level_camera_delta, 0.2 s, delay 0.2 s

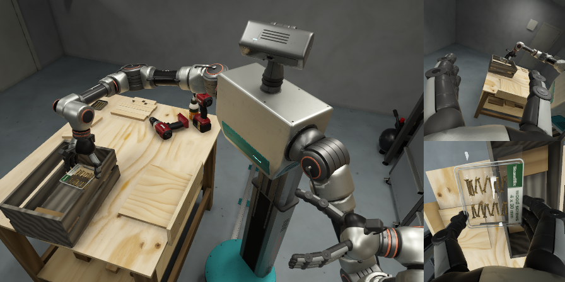R -449 814 765, -8 97 -22, -93 0 37, 94, tips 0 -59 146, 23 54 146, 0 53 147, -23 53 147. L 209 521 348, -97 7 24, 21 -25 94, 126, tips 0 76 145, 23 -74 147, 0 -74 147, -23 -74 147. Base. Camera 1993, 3 65 76, 100 -4 0

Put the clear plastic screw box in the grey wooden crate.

R432507574500490501485t500523500i500486500m500488500r500486500 L500500500 B500500500
